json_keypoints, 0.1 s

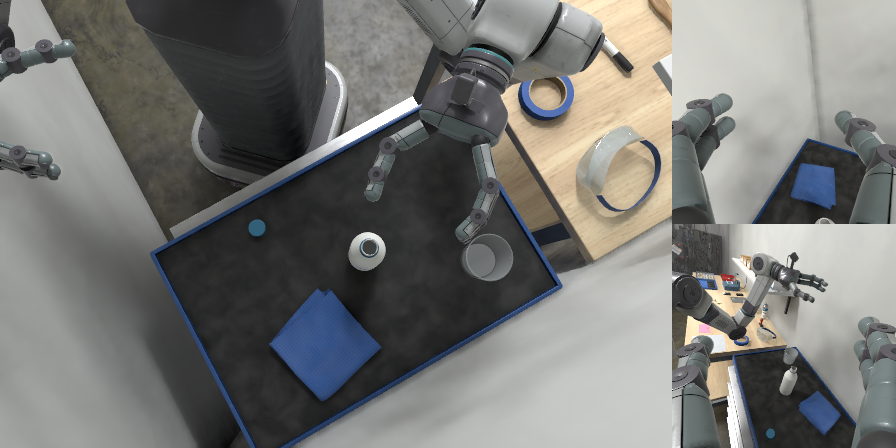R 423 32 544, -30 95 -10, 91 31 28, 126, tips 0 -75 146, 12 74 147, -12 74 147. L 417 439 511, 98 -16 -11, -19 -95 -26, 93, tips 0 56 146, 12 -54 147, -12 -54 147. Camera 537 373 1112, -13 -3 -99, -27 96 0
{"right": {"points": [458.3, -81.5, 556.1, 356.5, 9.6, 523.5, 489.1, 55.3, 564.3], "thumb": [0.0, -74.9, 145.6], "index": [11.5, 73.6, 146.7], "middle": [-11.5, 73.6, 146.7]}, "left": {"points": [299.5, 458.7, 524.2, 406.5, 385.9, 495.8, 427.7, 492.4, 525.4], "thumb": [0.0, 56.0, 146.0], "index": [11.5, -53.6, 146.9], "middle": [-11.5, -53.6, 146.9]}}

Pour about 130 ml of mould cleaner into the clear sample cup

{"right": {"points": [458.0, -81.8, 556.5, 356.2, 9.4, 523.7, 488.7, 55.0, 564.9]}, "left": {"points": [289.6, 457.1, 476.4, 396.3, 386.5, 447.4, 417.1, 487.7, 472.0], "thumb": [0.0, 52.0, 147.0], "index": [11.5, -44.6, 146.9], "middle": [-11.5, -44.6, 146.9]}}
